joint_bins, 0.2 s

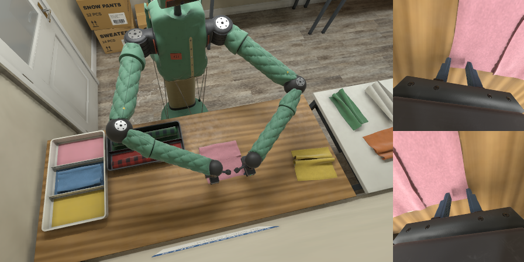R joints 92 19 -114 86 -87 66 -23, 829 17 31, 0 -1 -100, 100 -2 0, 36. L joints 76 43 -90 92 79 -80 -40, 832 228 32, 0 0 -100, -100 1 0, 36. Torso joints 692. Base. Camera 1075 -143 1272, -42 11 -90, 23 97 1

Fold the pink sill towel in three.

126 127 128 126 127 127 128 85 126 128 128 127 127 129 127 82 128 128 128 128
